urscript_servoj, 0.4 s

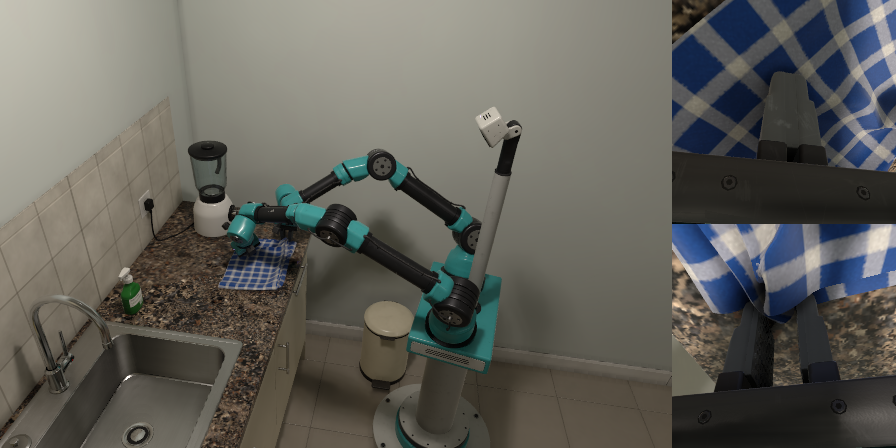R joints -22 57 73 -22 59 -66, 731 -17 929, 1 0 -100, 98 18 1, 19. L joints -6 59 54 10 58 -31, 825 142 934, 15 -48 -86, -54 -77 34, 0. Camera 13 1561 2135, 26 -80 -55, -94 -34 5
servoj([-0.3866, 0.9889, 1.2812, -0.3819, 1.0351, -1.1472]) # right
rq_move(202) # right
servoj([-0.1011, 1.0258, 0.9461, 0.1663, 1.0100, -0.5406]) # left
rq_move(255) # left

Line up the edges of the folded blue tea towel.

servoj([-0.3891, 0.9750, 1.3042, -0.3834, 1.0273, -1.1412]) # right
rq_move(221) # right
servoj([-0.1009, 1.0264, 0.9463, 0.1663, 1.0089, -0.5411]) # left
